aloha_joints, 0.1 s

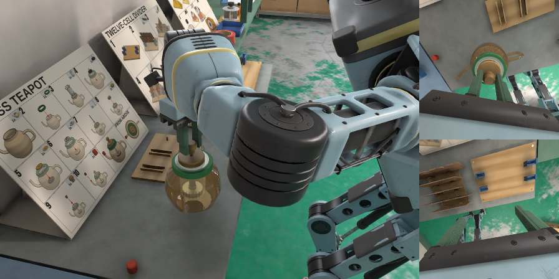R joints 7 128 32 111 124 -82 37, 434 -342 1073, 0 0 -100, 0 -100 0, 110. L joints 133 53 -97 115 -80 90 -149, 460 248 964, 0 0 -100, -50 -87 0, 27. Torso joints 384. Base. Camera 283 830 1409, 19 -79 -58, -97 -23 0
[2.317, 0.932, -1.696, 2.001, -1.404, 1.579, -2.604, 0.25, 0.118, 2.233, 0.559, 1.942, 2.169, -1.430, 0.638, 1.00, 0.384, 0.000, 0.000, 0.000]

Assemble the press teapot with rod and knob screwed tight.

[2.334, 0.932, -1.725, 2.002, -1.399, 1.560, -2.161, 0.31, 0.112, 2.233, 0.557, 1.944, 2.166, -1.426, 0.639, 1.00, 0.386, 0.000, 0.000, 0.000]
